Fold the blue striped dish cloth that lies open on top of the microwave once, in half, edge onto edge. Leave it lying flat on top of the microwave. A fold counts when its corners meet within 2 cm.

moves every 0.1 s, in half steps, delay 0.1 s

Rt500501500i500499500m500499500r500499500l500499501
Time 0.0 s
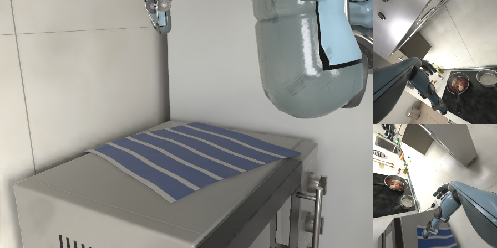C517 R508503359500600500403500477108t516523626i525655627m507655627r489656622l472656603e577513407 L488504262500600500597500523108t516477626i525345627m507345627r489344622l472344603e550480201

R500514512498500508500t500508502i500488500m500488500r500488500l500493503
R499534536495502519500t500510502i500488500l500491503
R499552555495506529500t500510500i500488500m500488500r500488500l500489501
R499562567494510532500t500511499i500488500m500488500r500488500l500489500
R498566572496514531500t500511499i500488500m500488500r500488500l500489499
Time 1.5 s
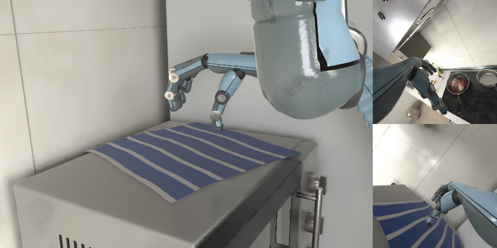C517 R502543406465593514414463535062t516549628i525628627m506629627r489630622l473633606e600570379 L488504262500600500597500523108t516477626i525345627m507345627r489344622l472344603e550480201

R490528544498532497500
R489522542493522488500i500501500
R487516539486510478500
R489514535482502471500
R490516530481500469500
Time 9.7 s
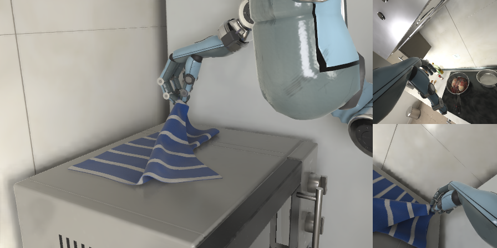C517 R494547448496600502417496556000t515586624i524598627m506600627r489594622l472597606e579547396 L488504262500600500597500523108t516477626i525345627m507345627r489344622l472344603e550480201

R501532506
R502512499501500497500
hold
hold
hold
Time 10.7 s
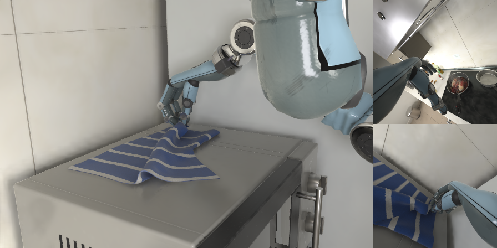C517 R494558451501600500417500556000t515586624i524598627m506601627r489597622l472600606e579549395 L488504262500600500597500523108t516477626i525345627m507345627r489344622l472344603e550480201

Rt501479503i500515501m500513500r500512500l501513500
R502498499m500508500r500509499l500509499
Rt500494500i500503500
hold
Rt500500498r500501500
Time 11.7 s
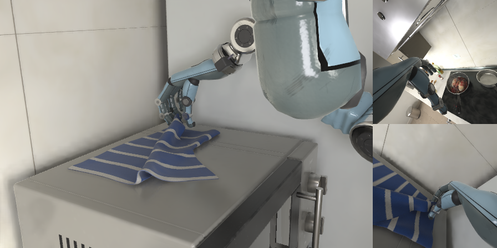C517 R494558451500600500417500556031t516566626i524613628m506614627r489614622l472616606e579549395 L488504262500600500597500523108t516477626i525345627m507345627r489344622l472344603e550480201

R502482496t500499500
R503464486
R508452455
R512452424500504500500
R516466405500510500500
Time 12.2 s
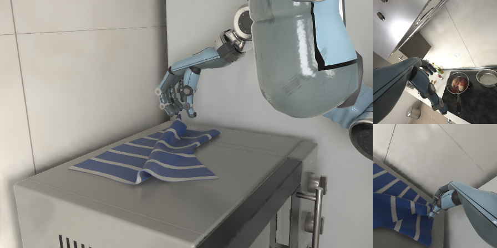C517 R495549442500600501418500558032t516565627i524613628m506614627r489614622l472616606e580549395 L488504262500600500597500523108t516477626i525345627m507345627r489344622l472344603e550480201

R518484397498512501500
R517500395497514499500
R516510396499514498500
R515516394499514498500
R516520396497514499500
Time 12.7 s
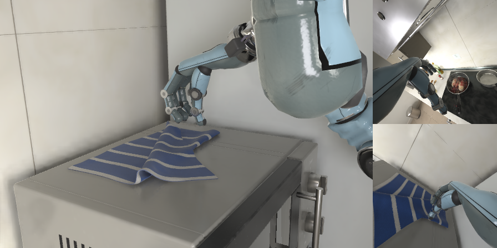C517 R500548414499600501427499568032t516565627i524613628m506614627r489614622l472616606e580557389 L488504262500600500597500523108t516477626i525345627m507345627r489344622l472344603e550480201

R515522411497512499500
R512520429498508497500
R508516448498506497500
R505514466497504499500
R503508482
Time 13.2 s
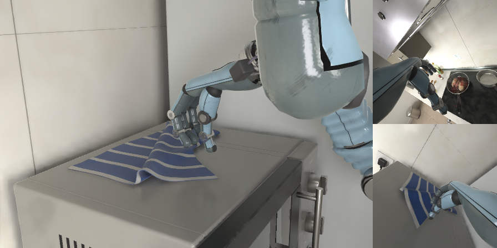C517 R503553396500600501433499574032t516565627i524613628m506614627r489614622l472616606e578562383 L488504262500600500597500523108t516477626i525345627m507345627r489344622l472344603e550480201

hold
hold
hold
R497486521500496500500t500495501i500504500m500504500r500504500l500504500
R492474545500490500500
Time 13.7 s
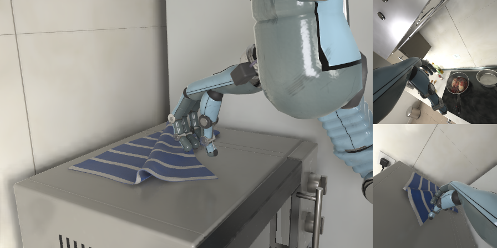C517 R503552397500600500432500573033t516564627i524614628m506614627r489615622l472617606e578562384 L488504262500600500597500523108t516477626i525345627m507345627r489344622l472344603e550480201

R488470568500486500500m500503500
R484472585500482500500t500499500
R484480595500482500500
R485486597503482501500
R485492597503482501500
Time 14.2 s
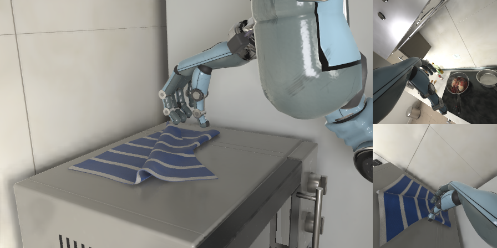C517 R498546420501600499421501561040t516561627i524617628m506617627r489618622l472620606e579554391 L488504262500600500597500523108t516477626i525345627m507345627r489344622l472344603e550480201

R484496595501482502500
R483500598502482503500
R484504595502482503500
R486506579503486501500
R490506563503490501500
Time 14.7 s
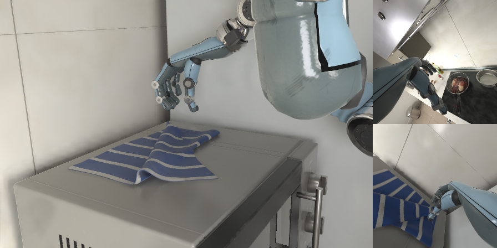C517 R494547445501600499411501546040t516561627i524617628m506617627r489618622l472620606e578544397 L488504262500600500597500523108t516477626i525345627m507345627r489344622l472344603e550480201

R492506545503492501500
R496506531503494501500
R498504515
hold
hold
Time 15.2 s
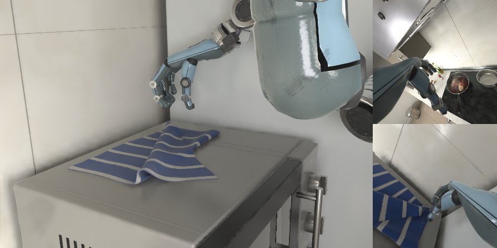C517 R492548453500600500409500542040t516561627i524617628m506617627r489618622l472620606e576540399 L488504262500600500597500523108t516477626i525345627m507345627r489344622l472344603e550480201

hold
R496508500
R490520504
R487536506
R487548506
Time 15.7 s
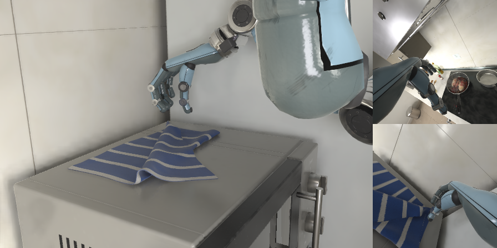C517 R490552453501600500409500542040t516561627i524617628m506617627r489618622l472620606e575541398 L488504262500600500597500523108t516477626i525345627m507345627r489344622l472344603e550480201

R490542504
R496526500
R500516500
R502512499r500498500l500498500
R498506501t500504500i500498500m500499500
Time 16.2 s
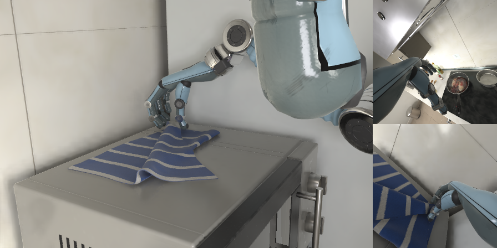C517 R489560454500600500409500542040t516561627i524617628m506617627r489618622l472620606e575544397 L488504262500600500597500523108t516477626i525345627m507345627r489344622l472344603e550480201

R495502503t500504499i500496499m500495500r500495500l500496500
R494498501t500504499i500495499l500496500
R494498501t500504499i500495500m500495500r500495500l500495500
R496496500t500503500i500500501m500499500l500496500
R496496500t500505500i500497500m500498500r500495500l500495500
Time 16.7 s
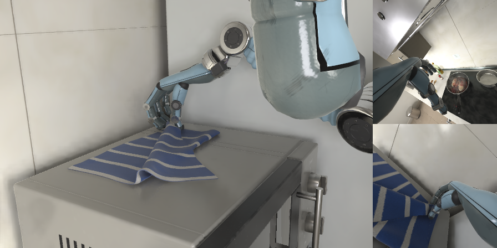C517 R487560455501600500409500542029t516566626i524611627m506612627r489612622l472614606e574543396 L488504262500600500597500523108t516477626i525345627m507345627r489344622l472344603e550480201

R497496502t500502501i500495500m500495500
R497494502t500505500r500495500l500495500
R497494499t500504500i500495500m500495500r500496500
R497494499i500495500m500495500r500495500l500495500
R500492500m500495500r500496500
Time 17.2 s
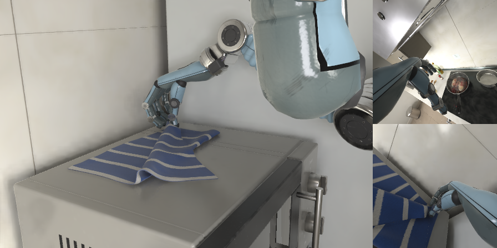C517 R486559455501600500409500542016t516573627i524606627m506606627r489605622l472608606e573542397 L488504262500600500597500523108t516477626i525345627m507345627r489344622l472344603e550480201

R500492500i500495500m500495500r500495500l500495500
Rt500505499i500496500m500495500r500495500l500495500
R502498499t500506499i500496500m500495500r500495500l500495500
R502498499i500496500m500495500r500495500l500495500
Rt500501500i500496500m500495500r500495500l500495500
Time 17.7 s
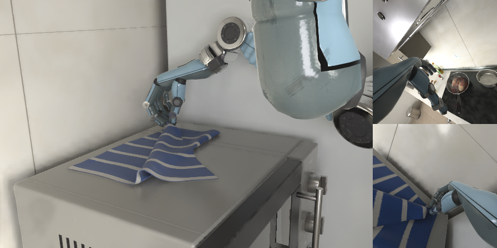C517 R486558455500600500409500542002t516580626i524598627m506597627r489597622l472599606e572541397 L488504262500600500597500523108t516477626i525345627m507345627r489344622l472344603e550480201

Rt500495500i500496500m500495500r500495500l500495500
Rt500504499i500496500m500495500r500495500l500495500
Rt500502500i500496500m500495500
Rt500497500i500496500
Rt500498500m500499500
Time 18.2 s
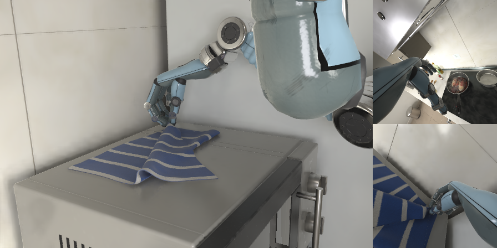C517 R486558455500600500409500542000t516578627i525593628m507591628r489590622l472593606e572541397 L488504262500600500597500523108t516477626i525345627m507345627r489344622l472344603e550480201

R502492499t501513496i499495498m500496498
R502486499t502521492i498493496m499495497
R502478499t501515495i499497498m500499499r500504501l500504500
R503476498t500499500i500509500m500511500r500512501l500512502
R508476497t500487501i501521501m500519500r500518501l500520500
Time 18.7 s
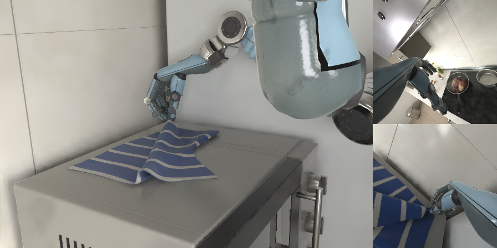C517 R486554455500600500409500542000t516581626i525594627m507594627r489595623l472597607e572540398 L488504262500600500597500523108t516477626i525345627m507345627r489344622l472344603e550480201

R511478498t500481502i500522501r500521500l500516500
R511482498t500484501m500515500r500515499l501513499
R511488498t500492500r500509499l500509499
R508492497l500506499
R505496497
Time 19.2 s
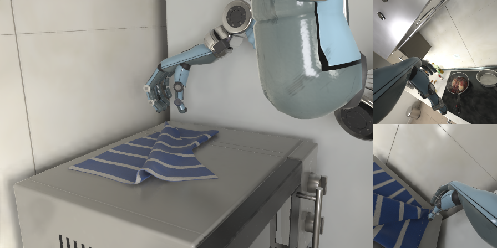C517 R489550455500600500409500542037t516562627i525616628m507616627r489616623l472618607e573539399 L488504262500600500597500523108t516477626i525345627m507345627r489344622l472344603e550480201

R503498498
hold
hold
R494516499r500497500l500497500
R488532500t500504500i500497500m500498500
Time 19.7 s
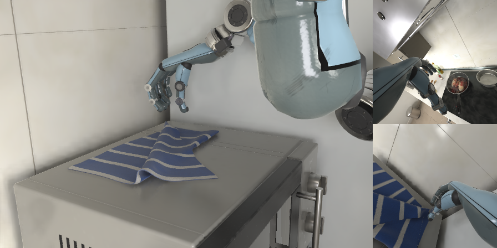C517 R489550455500600500409500542038t516562627i525616628m507616627r489617623l472620606e574539399 L488504262500600500597500523108t516477626i525345627m507345627r489344622l472344603e550480201

R487538501t500503499m500497500
R491536501t500505499i500496499
R497530499t500501500i500499500
R502520499
R502510499t500499500
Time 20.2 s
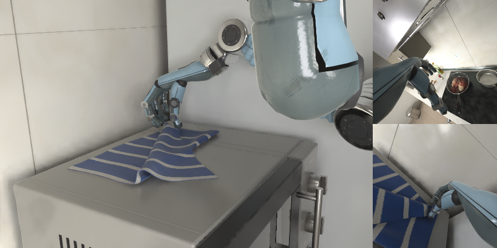C517 R486560455500600500409500542031t516566627i525613627m507613627r489614623l472617606e573542397 L488504262500600500597500523108t516477626i525345627m507345627r489344622l472344603e550480201

hold
hold
Rt500503500i500497500m500496500r500496500l500496500
Rt500504500m500498500
Rt500503500i500497500m500497500r500497500
hold
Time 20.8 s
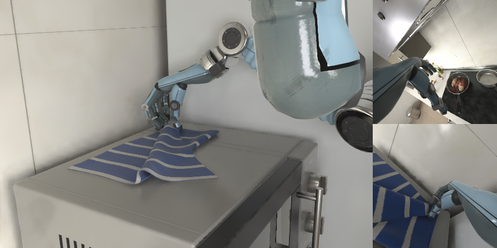C517 R487561455500600500409500542026t516568627i525610628m507611627r489611623l472613606e573543397 L488504262500600500597500523108t516477626i525345627m507345627r489344622l472344603e550480201

Rt500501502i500496500m500496500r500497500l500497500
Rt500503500
Rt500504500i500498499m500499499r500494500l500495500
Rt500501499i500499500m500499500r500499500l500499500
Rt500502501i500499500r500495500l500495500
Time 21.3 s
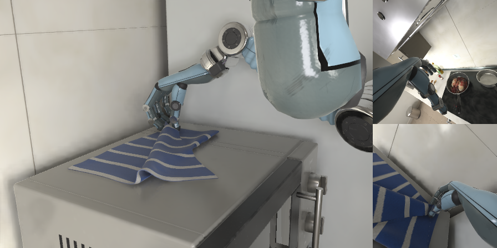C517 R487561455500600500409500542019t516572627i525607627m507608627r489606623l472609606e573543397 L488504262500600500597500523108t516477626i525345627m507345627r489344622l472344603e550480201

Rt500503500i500497500m500498500
Rt500507499i500495499m500497499
Rt501516493i499486497m500490498r500493500l500493500
Rt501512494i499489498m500491499
Rt500507497r500494500l500494500
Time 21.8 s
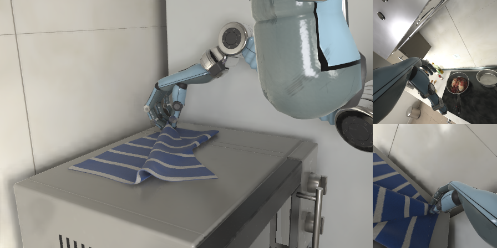C517 R487561455500600500409500542000t517583624i524597626m507599626r489598623l472600606e573543397 L488504262500600500597500523108t516477626i525345627m507345627r489344622l472344603e550480201

Rm500497500r500496500l500497500
Rt501512495i499491498m499495499
Rt502516493i498488497m499494499
hold
Rm500495498
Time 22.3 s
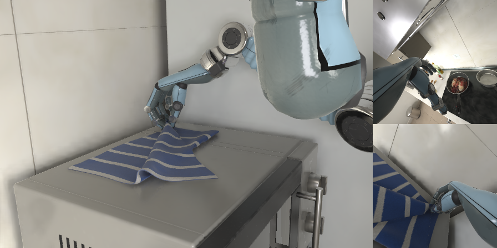C517 R486561455500600500409500542000t516584624i524597626m506597627r489594623l472598606e573543397 L488504262500600500597500523108t516477626i525345627m507345627r489344622l472344603e550480201

Rt502517492i498487496m500493498r500498500l500497500
hold
Ri498486496
Rm500492498
R502496499
R503484498t502517491
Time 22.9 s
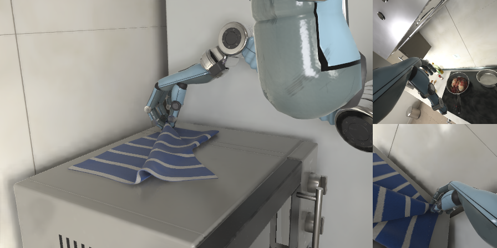C517 R487560455500600500409500542000t516584625i525597627m507597627r489592623l472595606e573543397 L488504262500600500597500523108t516477626i525345627m507345627r489344622l472344603e550480201

R510468496500502500500t502518491
R523446491500504500500r500499500
R537432487500506500500
R551432483500506500500i498486495
R562440478500506500500
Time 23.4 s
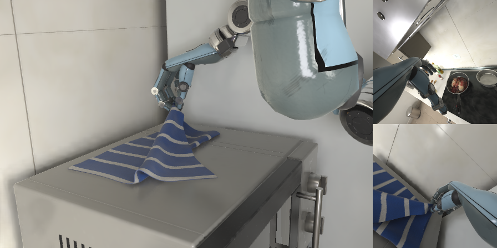C517 R494546452500600501411500546000t516585625i525597627m507597627r489591623l472595606e578541399 L488504262500600500597500523108t516477626i525345627m507345627r489344622l472344603e550480201

R569454474498506501500l501499500
R572468472497504499500m499491498
R562484475499504498500t503518491i496486496r500499500
R543496483l500499500
R508504502499502498500
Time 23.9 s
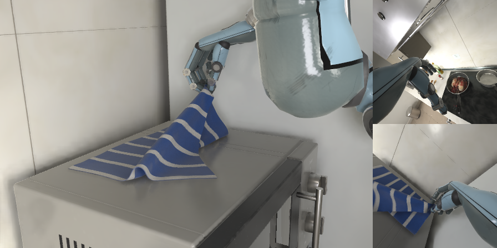C517 R511539446499600501413499550000t515585624i525595627m506597627r489590622l473594606e588545399 L488504262500600500597500523108t516477626i525345627m507345627r489344622l472344603e550480201

R475512520
R455526530499502498500
R452540532
R457550529501502502500
R464556522501502502500
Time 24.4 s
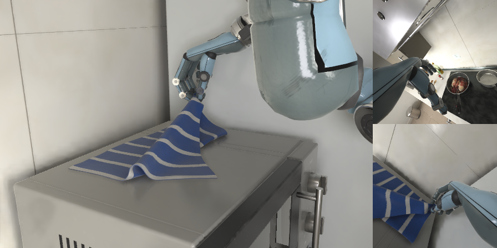C517 R500548454501600500414501551000t515585624i525595627m506596627r489590622l473593606e582543399 L488504262500600500597500523108t516477626i525345627m507345627r489344622l472344603e550480201

R475552516501504502500
R486544511
R492534505
R497524502
R498512501
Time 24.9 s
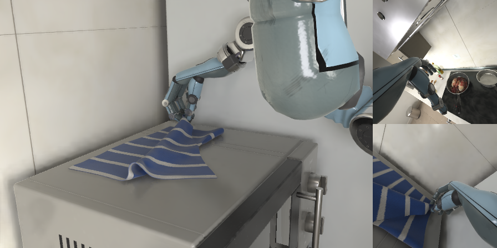C517 R496558457500600500415500553000t515585624i525595627m506596627r489590622l473593606e580546397 L488504262500600500597500523108t516477626i525345627m507345627r489344622l472344603e550480201

R500502500
hold
hold
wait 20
R498500501
R497500502t503515493i497489496m500494498r500502500l500502500
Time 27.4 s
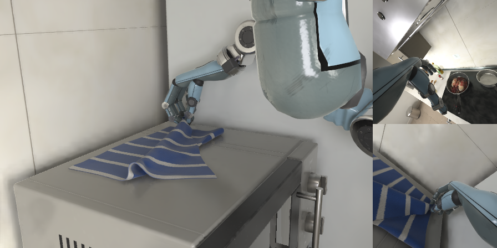C517 R496559457500600500415500553000t515585624i525595627m506596627r489590622l473593606e580547396 L488504262500600500597500523108t516477626i525345627m507345627r489344622l472344603e550480201

R495500503t502503498i499498498m500500499r500508500l499507500
R495500503t501495501i500505500m501505500r500511500l500510500
R493498504t501487502i500511500m501510500r500514500l500511501
R492498503t501489503i500508501m501507501r500507500l500508500
R490498504t500488503i500510500m500509500r500509500l500510500
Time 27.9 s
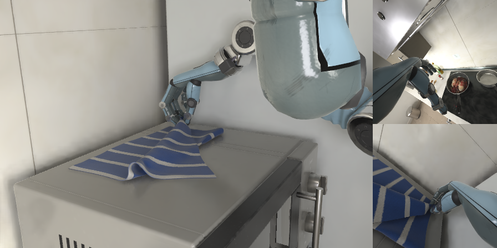C517 R494559458500600500415500553004t516580625i525600627m507601627r489601623l472603607e579546397 L488504262500600500597500523108t516477626i525345627m507345627r489344622l472344603e550480201

R492498505t500492501i500508500m500507500r500508500l500509499
R492496505m500506500l500508499
R492496505t499493499i500504500m500504500r500505500
R492492505t500498500
R493486504l500501500
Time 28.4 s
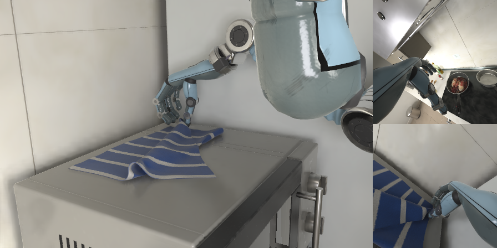C517 R492559459500600500415500553030t516566629i525612627m507612627r489613623l472616606e576544397 L488504262500600500597500523108t516477626i525345627m507345627r489344622l472344603e550480201

R494476501t501502498
R497468502
R500462500
R503464498
R503478498
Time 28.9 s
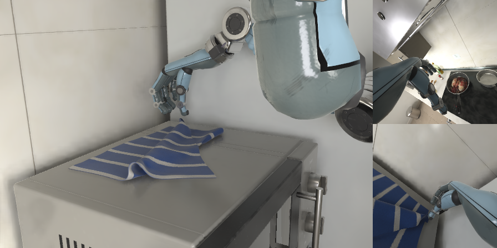C517 R490551460500600500415500553032t516565627i525613627m507613627r489614623l472616606e574538399 L488504262500600500597500523108t516477626i525345627m507345627r489344622l472344603e550480201

R502494499
hold
hold
R506494472
R512490443500502500500
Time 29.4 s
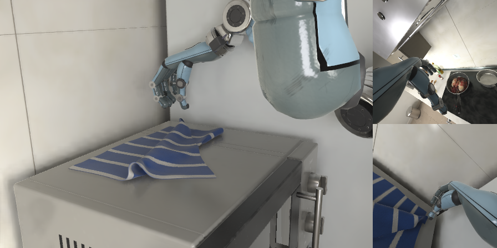C517 R491549460500600500415500553032t516565627i525613627m507613627r489614623l472616606e574539399 L488504262500600500597500523108t516477626i525345627m507345627r489344622l472344603e550480201

R516490419500510500500e513548480
R520492403499518498500
R520496396499520498500
R517498395497520499500
R520504396497520499500
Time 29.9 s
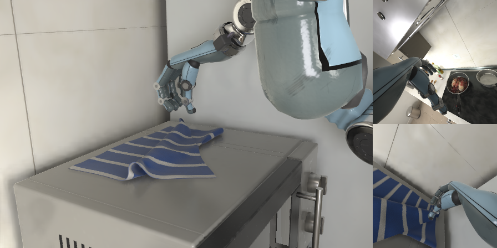C517 R495547436500600501423499564032t516565627i525613627m507613627r489614623l472616606e578552392 L488504262500600500597500523108t516477626i525345627m507345627r489344622l472344603e550480201

R520508396499520498500
R520514396499520498500
R519518399497520499500
R516518412497516499500
R513516431496514498500
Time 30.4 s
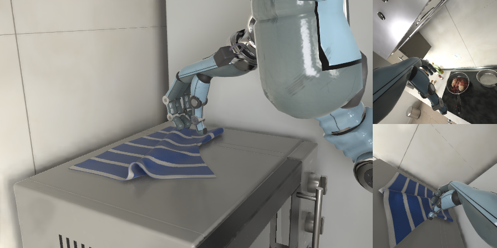C517 R500550411499600501435499576032t516565627i525613627m507613627r489614623l472616606e577559386 L488504262500600500597500523108t516477626i525345627m507345627r489344622l472344603e550480201

R509514450497510499500e498494504
R505510466499506498500e527452554
R506508482e527450554
Re509478523
hold
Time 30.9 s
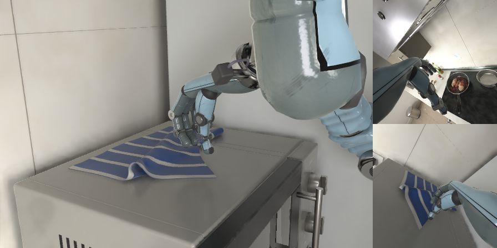C517 R502553398500600501442499582032t516565627i525613627m507613627r489614623l472616606e579554391 L488504262500600500597500523108t516477626i525345627m507345627r489344622l472344603e550480201

hold
hold
hold
R504510488
R507522477500502500500
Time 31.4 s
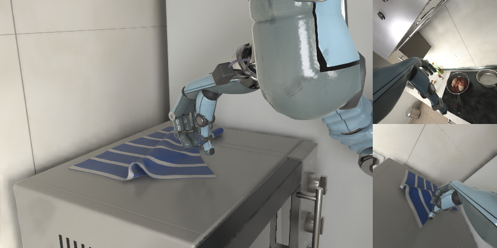C517 R503554398500600500442500581032t516565627i525613627m507613627r489614623l472616606e579555391 L488504262500600500597500523108t516477626i525345627m507345627r489344622l472344603e550480201

R507530477
R505530485
R503524493
R502518499t500504499i500496500m500497500r500496500l500497500
R499510503i500497500m500498500
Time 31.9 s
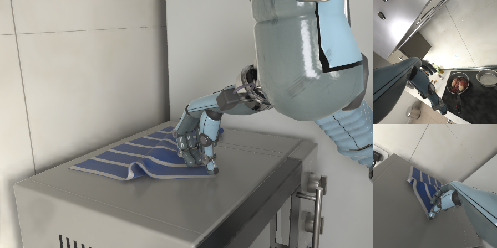C517 R504561394500600500443500582032t516565627i525613627m507613627r489614623l472616606e582558389 L488504262500600500597500523108t516477626i525345627m507345627r489344622l472344603e550480201

R498504504t500503500i500496500m500496500r500496500l500495500
R496504505t500503501i500496500m500495500r500496500l500496500
R495504508t500507501m500499500r500495500l500495500
R495504508t501514497i499491499m500496499r500494500l500495500
R495504508t501521494i499487497m499493498
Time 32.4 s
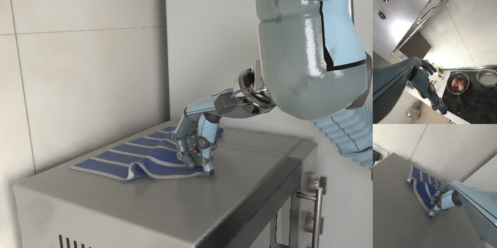C517 R503562395500600500443500582018t516573627i525607627m507608627r489607623l472609606e582558389 L488504262500600500597500523108t516477626i525345627m507345627r489344622l472344603e550480201

R495504508t501519493i499487497m499492498r500497500l500497500
R496502505t501511491m500494499r500497500l500497500
R498500504t501511493i498488498m500492500r500494500l500494500
R496500505t502513494i498488498r500493500l500493500
R498500504t502512496
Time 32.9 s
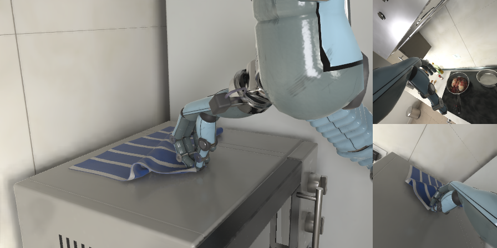C517 R502562397500600500443500582000t516586622i524598625m506599625r489600623l472602606e582558389 L488504262500600500597500523108t516477626i525345627m507345627r489344622l472344603e550480201

hold
Rt503512494i499488497
Rt503514493i499487496m500493498r500498500l500498500
R500500500
R500488500500494500500t502515493i497486497m500493498l500498500e505490508
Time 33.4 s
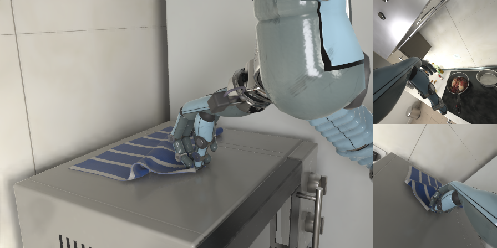C517 R501562397500600500443500582000t516587623i526598626m506598626r489595623l472597606e582558389 L488504262500600500597500523108t516477626i525345627m507345627r489344622l472344603e550480201

R500474500500484500500m500493498r500499500
R496456500503476501500i497486496l500499500
R491444501503470501500
R485440502501466502500r500499500
R479444504501466502500t503516492m499492498
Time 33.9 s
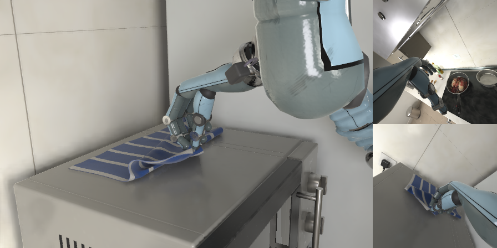C517 R499550398500600501425499566000t516587624i525597627m507598627r489593623l472596606e583552394 L488504262500600500597500523108t516477626i525345627m507345627r489344622l472344603e550480201

R469448507503468501500l500499500
R460456508503468501500
R451466509502466503500
R448478511502466503500
R444490511504468502500t503517491i497484495m500490497r500499500l500499500
